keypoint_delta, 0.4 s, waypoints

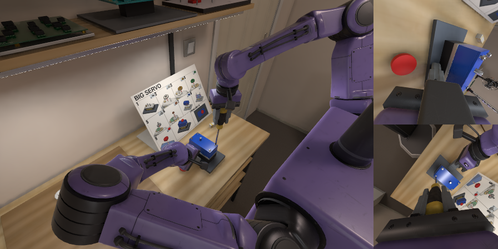R 129 426 486, 0 100 1, -99 0 -15, 30. L 49 634 459, 42 77 48, 52 -64 57, 0. Base. Camera 1523, 0 68 73, 100 -1 0

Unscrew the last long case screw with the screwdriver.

R498504503465499528537500466 L500504501502497501498503496 B500500500
